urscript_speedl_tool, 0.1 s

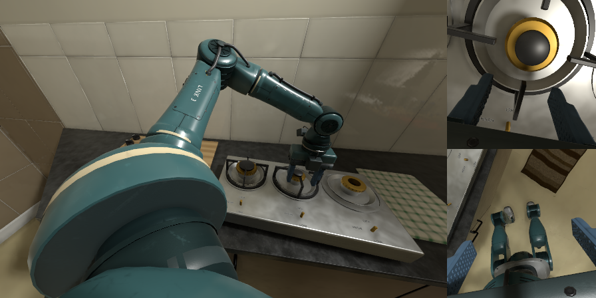R 377 15 4, 0 100 0, 50 0 -87, 110. L 256 361 349, 0 100 -1, 97 -1 -23, 64. Base. Head 60 34. Camera 494, 0 56 83, 100 0 0

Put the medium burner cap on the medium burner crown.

speedl(in_tool([0.000, 0.000, 0.000, 0.00, 0.00, 0.00]), a=5) # right
rq_move(0) # right
speedl(in_tool([-0.002, -0.005, -0.020, 0.00, 0.00, 0.00]), a=5) # left
rq_move(103) # left
set_base([0.000, 0.000, 0.00])
set_head([0.00, 0.00])
